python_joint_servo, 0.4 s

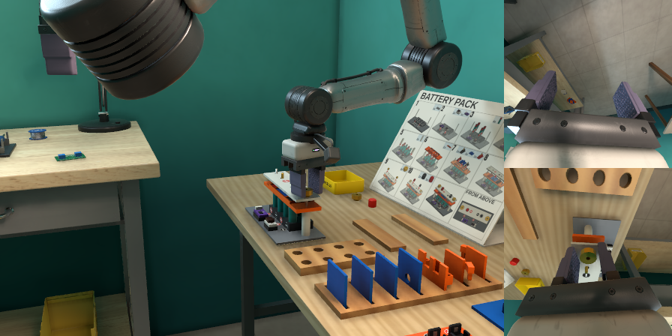R joints -22 27 -34 117 8 -83 86, 183 -184 114, 0 -1 -100, 71 70 0, 33. L joints 38 35 -43 117 56 -115 57, 442 192 394, 0 0 -100, 0 100 0, 94. Torso joints 583. Base. Camera 56 836 439, 22 -94 -26, -97 -23 -1
right.servo_j([-0.380, 0.473, -0.596, 2.037, 0.138, -1.456, 1.505])
right.gripper.move(0.033)
left.servo_j([0.669, 0.613, -0.753, 2.047, 0.981, -2.007, 0.996])
left.gripper.move(0.094)
torso.move(0.583)
base.move(0.000, 0.000, 0.000)

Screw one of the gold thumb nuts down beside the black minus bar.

right.servo_j([-0.167, 0.665, -0.912, 2.033, 0.244, -1.391, 0.847])
left.servo_j([0.668, 0.615, -0.753, 2.047, 0.981, -2.006, 0.995])
